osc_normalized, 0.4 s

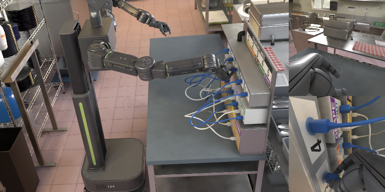R 752 -303 314, 73 68 -5, -4 -3 -100, 3, tips 12 30 104, 13 53 105, 5 38 52, -8 36 47, -18 35 42. L 444 364 243, 45 -54 -71, -76 -65 0, 15, tips 13 -20 104, 13 -59 105, 5 -36 63, -8 -34 55, -18 -33 50. Base. Camera 430 -1791 1178, -7 83 -55, 100 3 -9

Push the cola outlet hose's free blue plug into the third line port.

[0.010, -0.002, 0.004, 0.000, 0.000, 0.000, 1.00, 0.000, 0.000, 0.000, 0.000, 0.000, 0.000, 0.000, 0.000, 0.000, 0.000, 0.000, 0.000, 0.000, 0.000, 0.000, 0.000, 0.000, -0.001, 0.000, 0.000, 0.000, 0.65, 0.000, 0.000, 0.000, 0.000, 0.000, 0.000, 0.000, 0.000, 0.000, 0.000, 0.000, 0.000, 0.000, 0.000, 0.000, 0.000, 0.000, 0.000]
